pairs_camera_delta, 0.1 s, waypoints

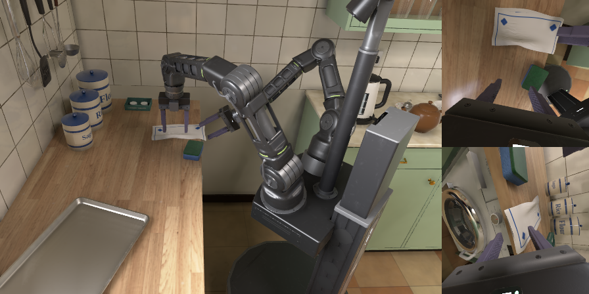R -66 -74 1517, -87 42 24, -48 -70 -52, 65. L -174 -71 1295, -6 81 58, 100 1 7, 70. Camera 824, 5 -81 -58

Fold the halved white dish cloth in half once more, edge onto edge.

R: position x=-24 y=-2 z=-4 rotation rx=+0.1 ry=-0.1 rz=+0.2 grip=-26 | L: position x=+0 y=+0 z=-1 rotation rx=+0.3 ry=+0.1 rz=-0.2
